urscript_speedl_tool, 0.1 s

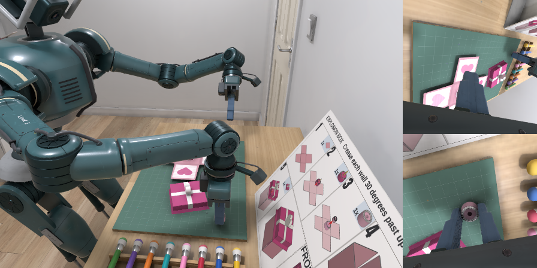R 36 505 507, 0 100 0, -11 0 -99, 25. L 88 417 857, -9 75 -66, -9 -67 -74, 0. Base. Camera 541, -1 49 87, 100 2 0

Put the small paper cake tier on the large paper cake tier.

speedl(in_tool([-0.046, -0.088, -0.153, 0.00, 0.00, 0.00]), a=5) # right
rq_move(202) # right
speedl(in_tool([0.000, 0.000, 0.000, 0.00, 0.00, 0.00]), a=5) # left
rq_move(255) # left
set_base([0.000, 0.000, 0.00])
